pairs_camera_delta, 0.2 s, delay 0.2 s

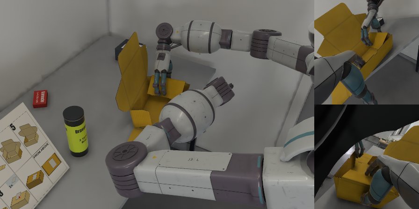R 38 -75 1535, 10 91 41, -37 42 -83, 71, tips 15 10 153, 30 96 155, 6 107 155. L 122 66 1364, -5 76 65, 80 41 -43, 119, tips 21 13 152, 30 -124 155, 5 -131 154. Base. Camera 1810, 4 -76 -65

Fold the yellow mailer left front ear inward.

R: position x=+0 y=+0 z=+0 rotation rx=-0.4 ry=+0.0 rz=+0.4 grip=-15 thumb thumb_x=+3 thumb_y=+35 thumb_z=-5 index index_x=-1 index_y=-13 index_z=-1 middle middle_x=+1 middle_y=-23 middle_z=-7 | L: position x=+0 y=+0 z=+0 rotation rx=+0.0 ry=+0.0 rz=+0.0 grip=-2 thumb thumb_x=+0 thumb_y=+0 thumb_z=+1 index index_x=+0 index_y=+6 index_z=+1 middle middle_x=+0 middle_y=-1 middle_z=+0 | base forward=+0 left=+0 turn_left=+0.0
